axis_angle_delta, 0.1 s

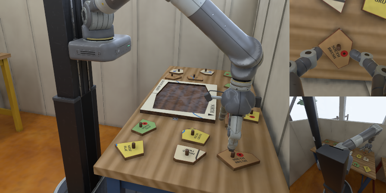R 663 -270 90, 0 0 -100, -1 100 0, 55, tips 0 -43 176, 30 119 162, 0 35 178, -30 119 162. Base. Camera 578 -990 517, -27 88 -39, 96 29 1

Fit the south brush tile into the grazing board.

position: 0.1 0.0 -0.1; rotation: 0.00 0.00 -1.00 3.0; gripper: 5.4; thumb: 0.0 0.3 0.0; index: 0.0 0.2 -0.3; middle: 0.0 0.3 0.0; ring: 0.0 0.2 -0.2
base: 0.0 0.0 0.0
